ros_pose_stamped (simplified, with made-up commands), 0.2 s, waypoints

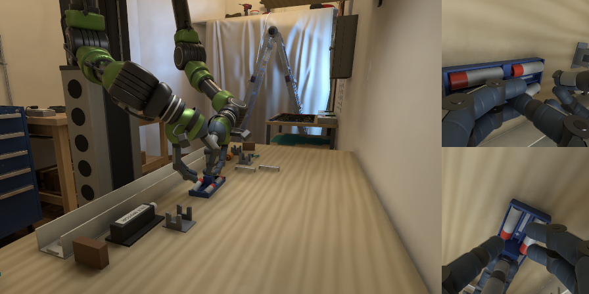R 398 -258 59, 16 28 -95, -87 -42 -27, 20, tips 0 -19 145, 12 18 147, -12 18 146. L 398 -202 43, 0 -62 -78, 0 -78 62, 0, tips 0 2 142, 12 1 143, -12 1 143. Base. Camera 632 -768 246, -33 92 -22, 94 34 0
right_pose: {position: {x: 0.3976, y: -0.2584, z: 0.0586}, orientation: {x: -0.843, y: 0.512, z: 0.005, w: 0.164}}
right_gripper: {position: 0.0196}
right_thumb: {thumb_x: 0.0000, thumb_y: -0.0190, thumb_z: 0.1454}
right_index: {index_x: 0.0115, index_y: 0.0178, index_z: 0.1469}
right_middle: {middle_x: -0.0115, middle_y: 0.0176, middle_z: 0.1464}
left_pose: {position: {x: 0.3984, y: -0.2023, z: 0.0428}, orientation: {x: 0.944, y: -0.002, z: -0.002, w: 0.329}}
left_gripper: {position: 0.0000}
left_thumb: {thumb_x: 0.0000, thumb_y: 0.0018, thumb_z: 0.1421}
left_index: {index_x: 0.0115, index_y: 0.0014, index_z: 0.1432}
left_middle: {middle_x: -0.0115, middle_y: 0.0009, middle_z: 0.1429}
base: {forward: 0.0000, left: 0.0000, turn_left: 0.000}

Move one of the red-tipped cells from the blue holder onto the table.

right_pose: {position: {x: 0.3910, y: -0.2563, z: 0.0558}, orientation: {x: -0.795, y: 0.594, z: 0.018, w: 0.119}}
right_gripper: {position: 0.0199}
right_thumb: {thumb_x: 0.0000, thumb_y: -0.0192, thumb_z: 0.1455}
right_index: {index_x: 0.0115, index_y: 0.0180, index_z: 0.1471}
right_middle: {middle_x: -0.0115, middle_y: 0.0176, middle_z: 0.1465}
left_pose: {position: {x: 0.3969, y: -0.2022, z: 0.0374}, orientation: {x: 0.945, y: -0.001, z: -0.003, w: 0.326}}
left_gripper: {position: 0.0006}
left_thumb: {thumb_x: 0.0000, thumb_y: -0.0092, thumb_z: 0.1366}
left_index: {index_x: 0.0115, index_y: 0.0079, index_z: 0.1402}
left_middle: {middle_x: -0.0115, middle_y: 0.0064, middle_z: 0.1409}
base: {forward: 0.0000, left: -0.0001, turn_left: 0.000}
